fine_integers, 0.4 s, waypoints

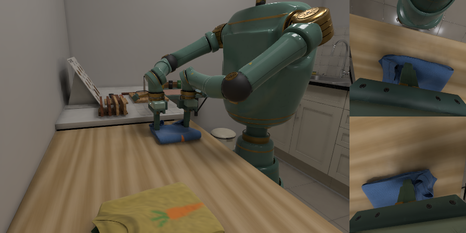R 477 -86 30, -2 0 -100, -7 -100 0, 0. L 342 -75 31, 3 0 -100, 8 100 0, 0. Base. Camera 761 766 347, -38 -88 -29, -92 39 2
47672,-8585,3040,31376,-1166,-307,0,34193,-7481,3080,1195,31057,-48,0,0,0,0

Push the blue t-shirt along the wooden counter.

47697,-8090,2426,29390,-1108,-346,1400,34183,-7168,2363,1120,30938,-3120,1400,-3,-10,1
